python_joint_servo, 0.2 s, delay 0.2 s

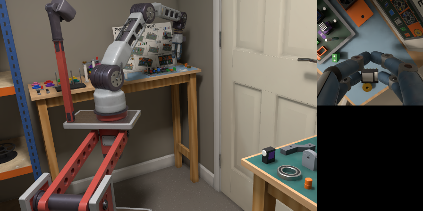R joints 25 43 60 6 80 -24, 946 -268 930, 1 12 -99, 100 -5 0, 0, tips 18 -5 147, 18 7 147, -18 20 146, -18 -22 146. Torso joints 262. Base. Camera -1072 -510 1272, 93 18 -32, 17 -98 -6
arm.servo_j([0.445, 0.751, 1.051, 0.113, 1.388, -0.417])
arm.gripper.move(0.000)
arm.move_thumb(0.018, -0.005, 0.147)
arm.move_index(0.018, 0.007, 0.147)
arm.move_middle(-0.018, 0.020, 0.146)
arm.move_ring(-0.018, -0.022, 0.146)
torso.move(0.262)
base.move(0.000, 0.000, 0.000)

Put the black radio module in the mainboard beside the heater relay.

arm.servo_j([0.420, 0.584, 1.315, 0.040, 1.237, -0.119])
arm.move_thumb(0.018, -0.002, 0.145)
arm.move_index(0.018, 0.001, 0.144)
arm.move_middle(-0.018, 0.014, 0.145)
arm.move_ring(-0.018, -0.017, 0.145)
